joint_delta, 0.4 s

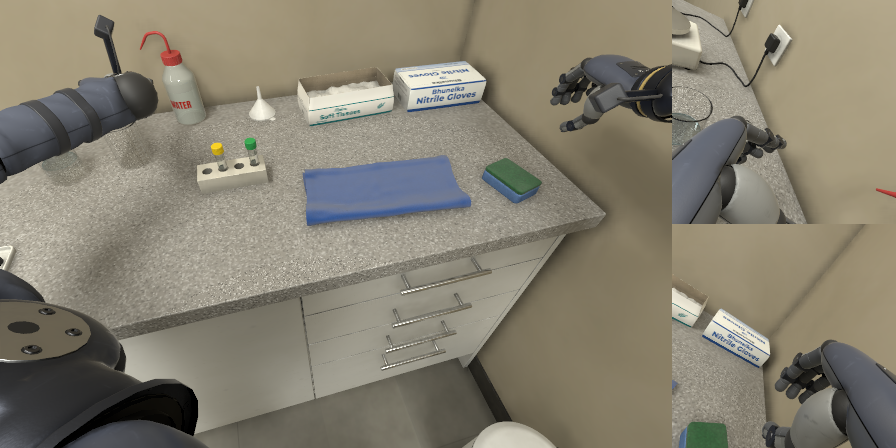R joints 89 25 -82 71 -113 34 -158, 753 -26 1103, 39 26 -88, 74 49 47, 33, tips 15 23 124, 21 70 125, 4 70 125, -12 71 121, -28 73 109. L joints 40 84 -48 83 15 -71 171, 508 776 1055, 76 53 -38, 60 -80 7, 93, tips 15 9 124, 21 -98 127, 4 -102 125, -13 -103 121, -27 -98 105. Torso joints 694. Camera 119 39 1404, 58 33 -74, 49 -87 0

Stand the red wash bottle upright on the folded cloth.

R500500500500500500500501t500500500i500500500m500501500r500499500l500500500 L676459338481475475503501t500500500i500496499m500500500r500500500l499497498
